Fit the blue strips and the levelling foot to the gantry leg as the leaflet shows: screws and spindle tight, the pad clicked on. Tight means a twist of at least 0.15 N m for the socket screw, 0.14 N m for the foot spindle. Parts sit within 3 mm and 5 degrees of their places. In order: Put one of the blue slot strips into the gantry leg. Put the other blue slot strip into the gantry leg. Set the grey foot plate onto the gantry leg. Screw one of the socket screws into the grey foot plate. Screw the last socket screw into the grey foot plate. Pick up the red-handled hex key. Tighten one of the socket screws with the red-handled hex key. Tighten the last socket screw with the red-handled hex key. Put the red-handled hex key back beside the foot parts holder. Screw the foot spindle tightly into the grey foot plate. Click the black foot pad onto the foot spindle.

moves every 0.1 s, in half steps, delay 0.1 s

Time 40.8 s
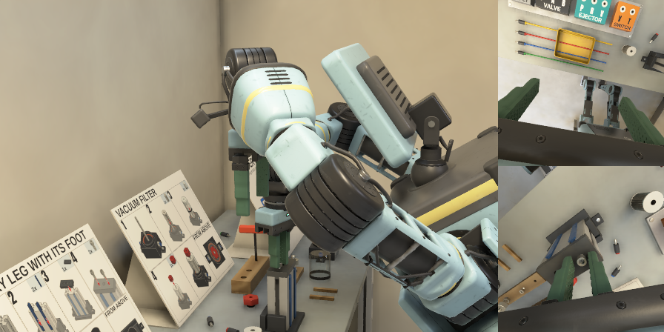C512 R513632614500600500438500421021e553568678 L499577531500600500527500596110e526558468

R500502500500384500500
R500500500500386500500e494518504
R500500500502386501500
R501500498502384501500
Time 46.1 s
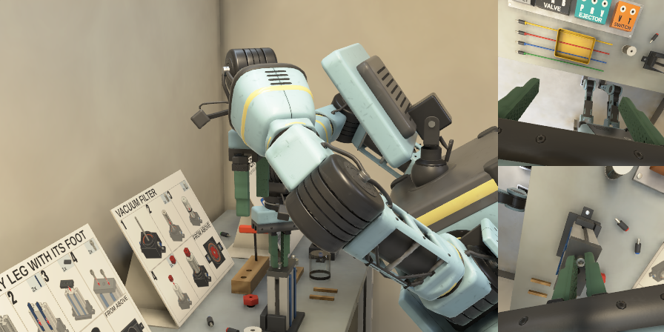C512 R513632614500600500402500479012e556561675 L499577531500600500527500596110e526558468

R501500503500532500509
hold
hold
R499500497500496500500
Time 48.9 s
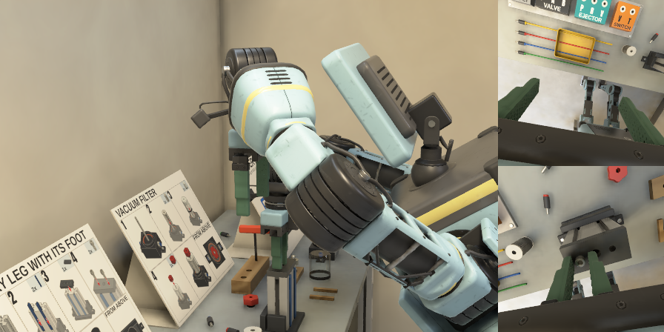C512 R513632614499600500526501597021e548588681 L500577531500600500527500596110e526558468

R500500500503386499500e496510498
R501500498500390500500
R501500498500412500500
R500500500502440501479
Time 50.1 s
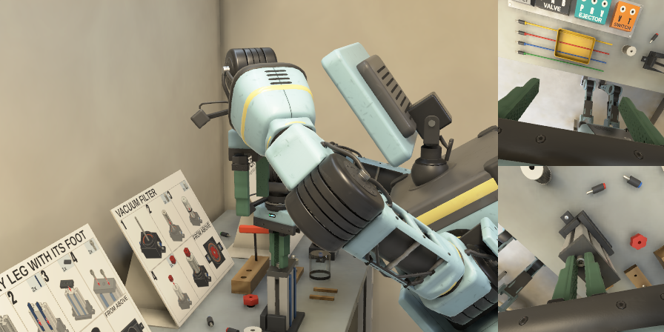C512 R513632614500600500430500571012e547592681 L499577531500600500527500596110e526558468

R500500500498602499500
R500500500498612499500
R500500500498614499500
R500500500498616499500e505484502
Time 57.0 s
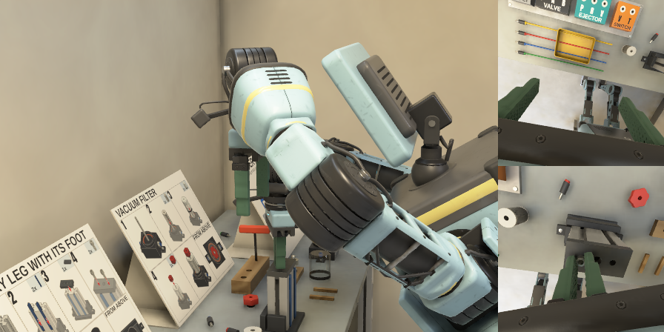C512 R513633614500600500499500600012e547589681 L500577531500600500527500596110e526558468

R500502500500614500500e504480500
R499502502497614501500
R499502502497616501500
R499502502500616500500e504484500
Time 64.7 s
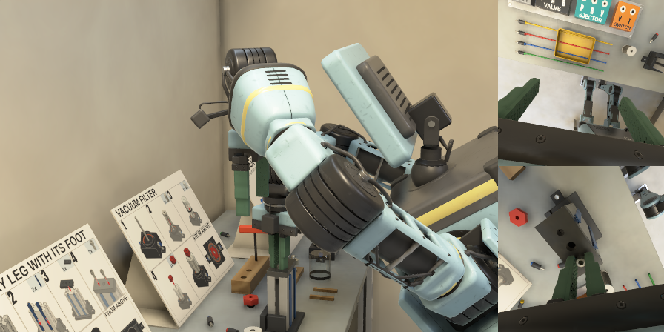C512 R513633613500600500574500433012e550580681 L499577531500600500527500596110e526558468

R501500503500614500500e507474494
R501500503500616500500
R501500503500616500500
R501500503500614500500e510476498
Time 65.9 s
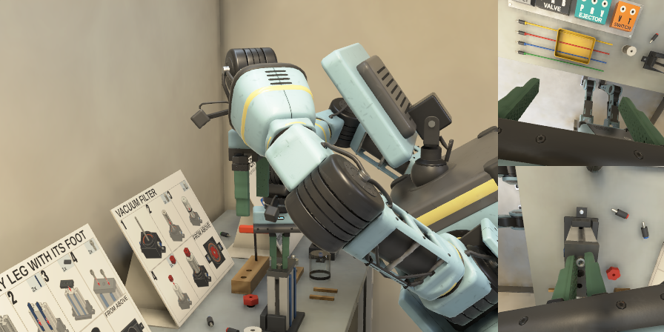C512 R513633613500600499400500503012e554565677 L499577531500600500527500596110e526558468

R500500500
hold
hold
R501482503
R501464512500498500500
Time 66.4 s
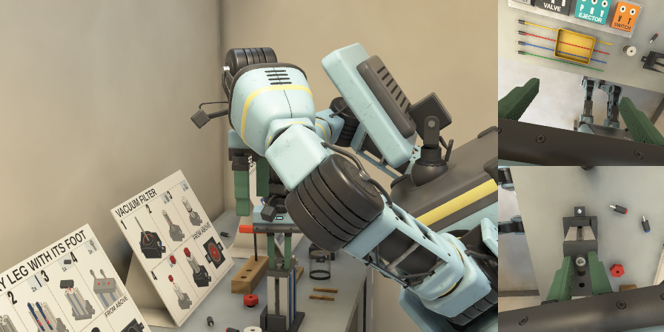C512 R513633614500600500400500507021e555564677 L499577531500600500527500596110e526558468

R506470542500486500500
R510484572500468500507
R510494590500446500500e539542570
R510500596502428501500
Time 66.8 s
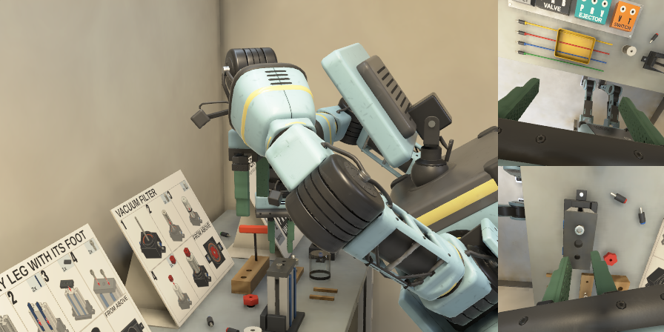C512 R514627625500600499401500489028e560565684 L500577531500600500527500596110e526558468

R510504596503420499500
R511506594503420499500
R512518593500420500500
R511532588500420500500
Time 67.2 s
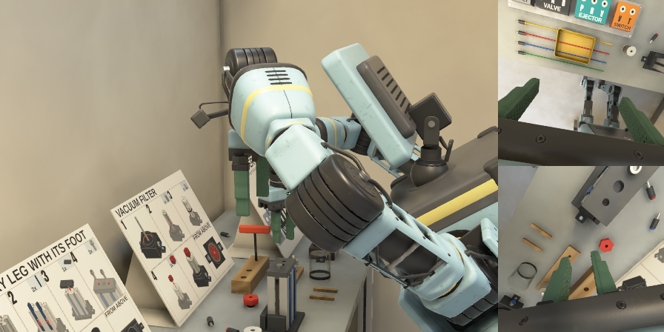C512 R516628644500600500419500441028e570575698 L499577531500600500527500596110e526558468

R510550581503418499500e545540537
R509564569503418499500e537540530
R506572562502420501500e533544525
R505576557502420501500e532544523
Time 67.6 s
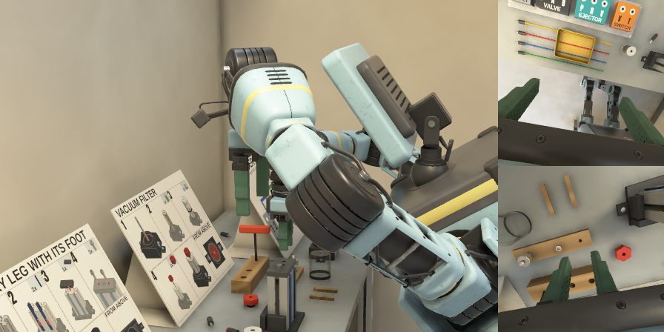C512 R519641663500600500476500403028e580585707 L499577531500600500527500596110e526558468

R506572551500420500500e524534515
R506562542500422500500
R504544530502438501500
R502530521502458501500
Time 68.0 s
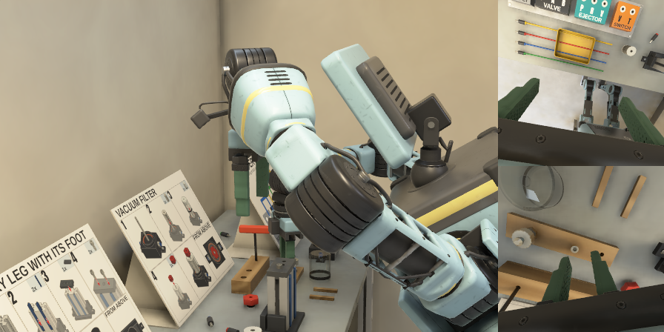C512 R520655674500600500534499406028e586593711 L499577531500600500527500596110e526559468

R501514512500478500500
R500504504
hold
hold
R499514497500500500503
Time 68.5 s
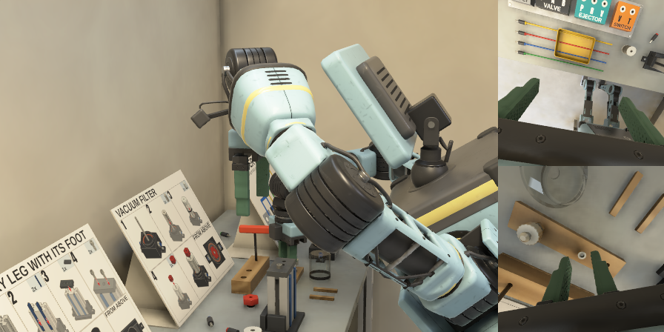C512 R520658676500600500547500412028e587595712 L499577531500600500527500596110e526559468

R497528497
R498530499500500500495
R498522499
R500512500
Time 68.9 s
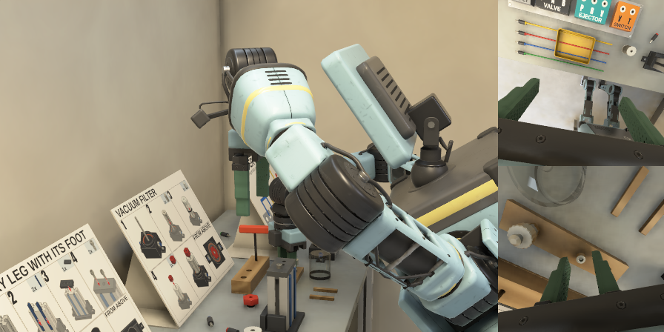C512 R520663676500600500547500412027e586597712 L499577531500600500527500596110e526559468

hold
hold
R500500500500500500474
hold
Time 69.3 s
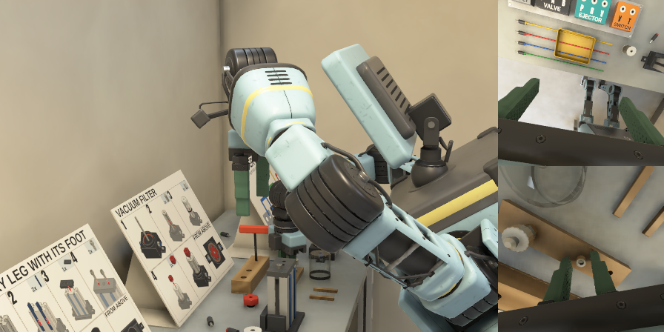C512 R520664676500600500547500412026e586597712 L499577531500600500527500596110e526559468

hold
hold
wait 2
R500482500
R500462500500498500500
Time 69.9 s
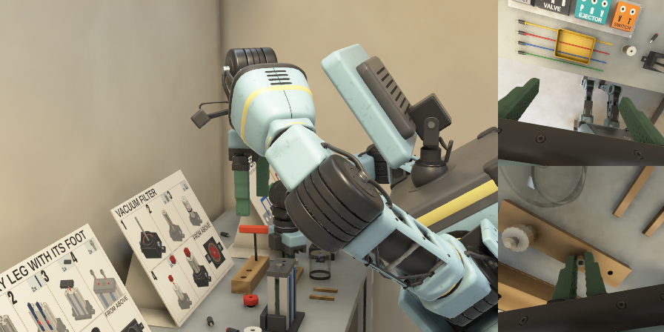C512 R520664676500600500547500412012e586597712 L499577531500600500527500596110e526559468

R500444500500480500500
R500432500500454500500e505470498
R500420496503424499500
R498414490503400499500
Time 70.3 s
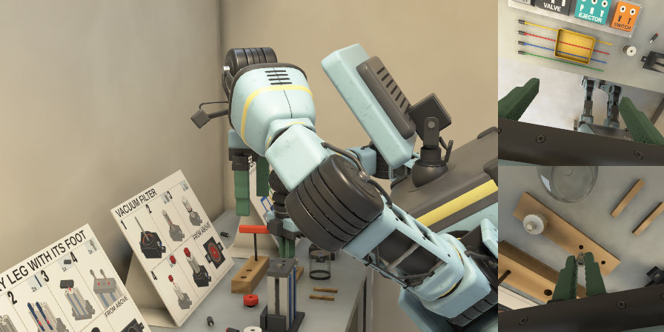C512 R520653676500600500561500421012e588593712 L500577531500600500527500596110e526558468

R498418479501390498500
R498422466501386498500e482470487
R497434448501386498500e471470483
R496448435501388498500e461476479
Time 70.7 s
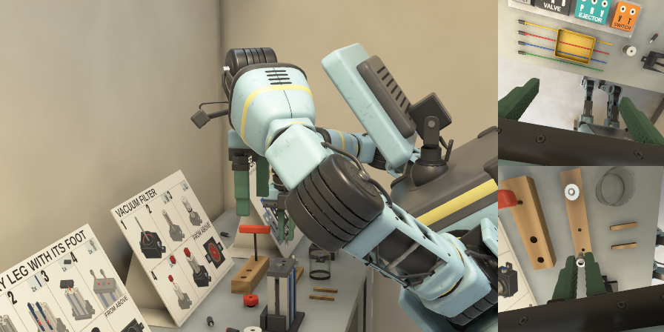C512 R519637672500600500598500480012e585587710 L499577531500600500527500596110e526558468

R494464425501386498500e454482475
R493480418500386500500e449486471
R492494414500388500500e447490468
R493502412501388498500e445496467
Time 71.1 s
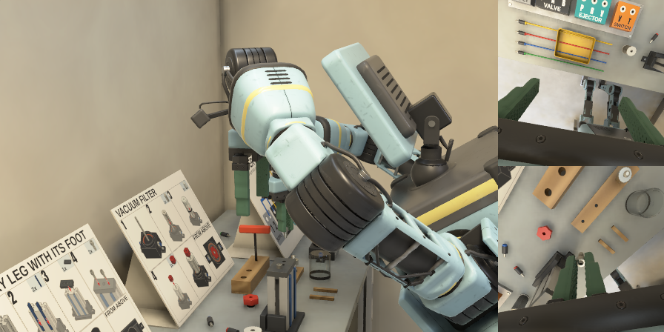C512 R518626655500600500571500571012e576582704 L499577531500600500527500596110e526558468

R493504412501388498500e442502463
R494506414500388500500e443504460
R494506425500386500500e451508463
R495504437500390500500e458508466
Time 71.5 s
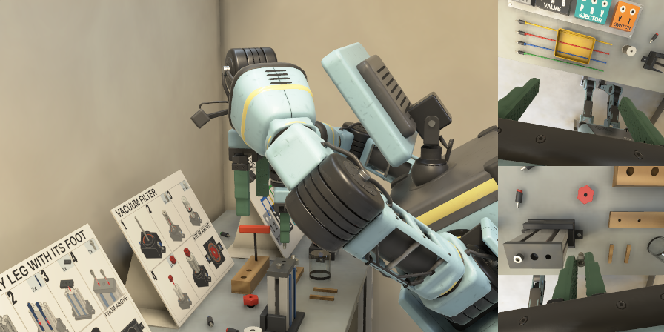C512 R517626635500600500492500600012e563582695 L499577531500600500527500596110e526558468

R497504453500414500500
R497502468500442500500
R498500484500470500500
R500500496
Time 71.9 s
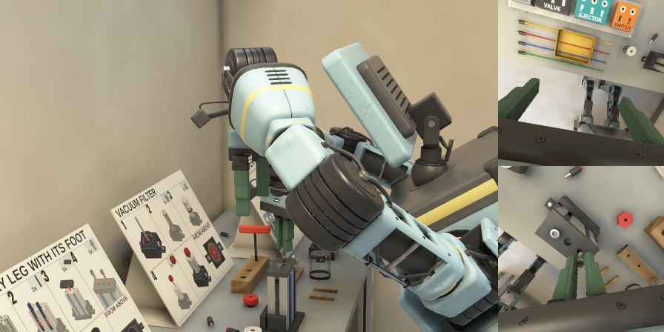C512 R516627625500600500432500574012e555584689 L499577531500600500527500596110e526558468

hold
hold
R499502502
R500506504
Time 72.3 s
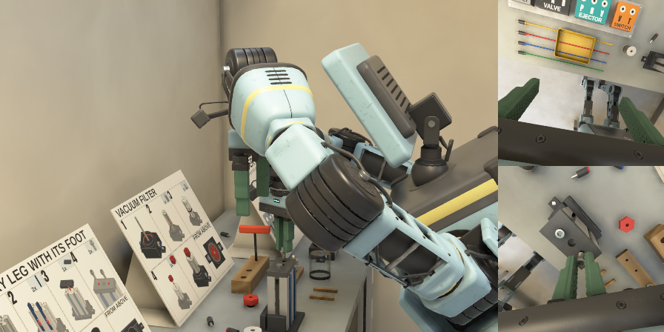C512 R516627624500600500430500571012e555584689 L499577531500600500527500596110e526558468

R500510504
R501512503
R500510500
R501510498
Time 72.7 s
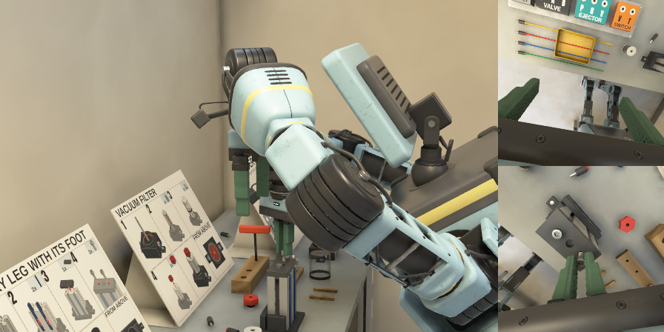C512 R516629625500600500430500571012e555585689 L499577531500600500527500596110e526558468

R501510498
R500510500
R500510500
R500512500
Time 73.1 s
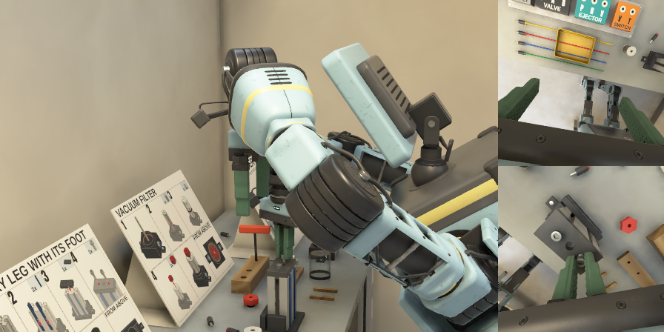C512 R516632624500600500430500571012e555586690 L499577531500600500527500596110e526558468

R500500500
hold
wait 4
R500500500500502500500
R500500500498520499500
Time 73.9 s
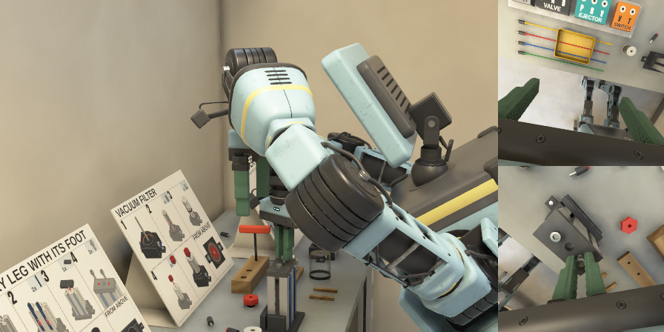C512 R516632625500600500430500571012e555587690 L499577531500600500527500596110e526558468

R500500500498546499500
R500500500500578500500
R500500500500602500500e504484500
R500500500498610499500
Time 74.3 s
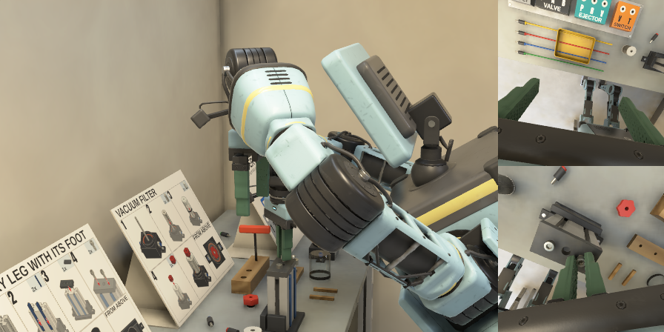C512 R516632624500600500458500591012e555586690 L500577531500600500527500596110e526558468

R500500500498612499500e506482501
R500500500499614502500
R500500500499614502500e507478499
R500500500498614499500
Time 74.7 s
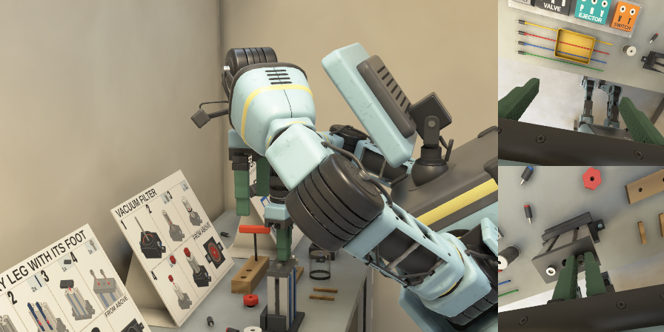C512 R516632624500600500551500586012e556582689 L500577531500600500527500596110e526558468

R500500500498614499500
R499500502499614502500e507482499
R499502502500614500500
R499502502500616500500e508476497
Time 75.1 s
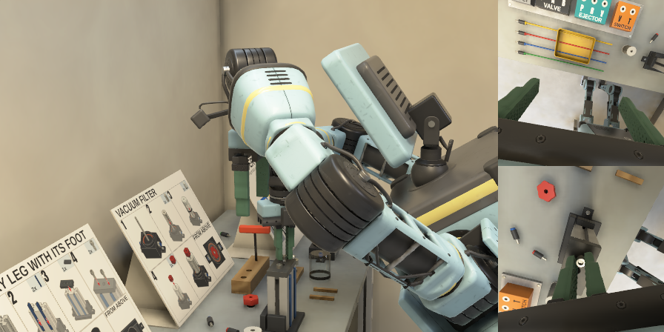C512 R516632624500600500599500516012e557578689 L499577531500600500527500596110e526558468

R499502502500614500500
R499502502500614500500
R499502502500614500500e507476494
R501502503499614502500
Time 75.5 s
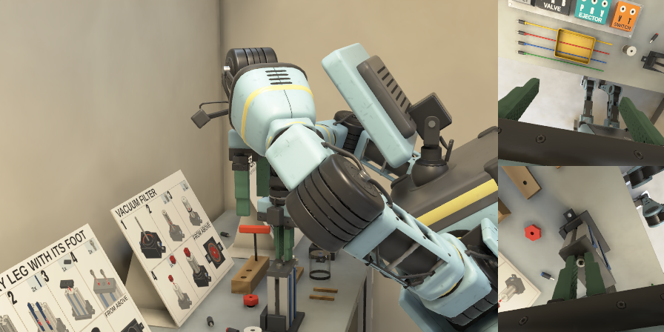C512 R516632624500600500575500434012e558574688 L500577531500600500527500596110e526558468

R501502503500614500500
R501502503500614500500e507476490
R501502503500614500500
R501502503500614500500
